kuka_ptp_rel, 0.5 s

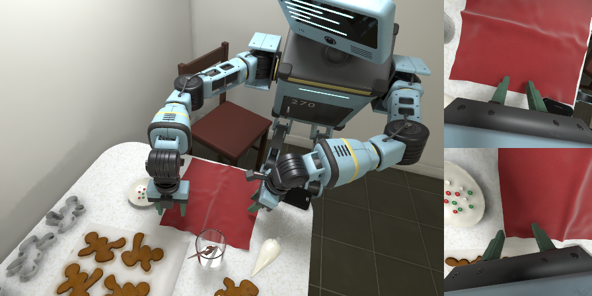R joints 124 38 -91 55 89 -86 1, 677 -373 38, 4 0 -100, -28 96 -1, 58. L joints 128 -4 -103 63 -71 60 -27, 567 -143 34, 0 -38 -93, -100 -2 0, 36. Torso joints 277. Camera 1030 -127 722, -68 -19 -70, -30 95 4

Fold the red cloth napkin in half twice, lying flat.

R: PTP_REL {A1 0.58, A2 10.69, A3 -0.91, A4 18.76, A5 -0.18, A6 -1.46, A7 -32.35}
L: PTP_REL {A1 0.04, A2 0.08, A3 0.00, A4 0.15, A5 -0.02, A6 -0.03, A7 0.06}
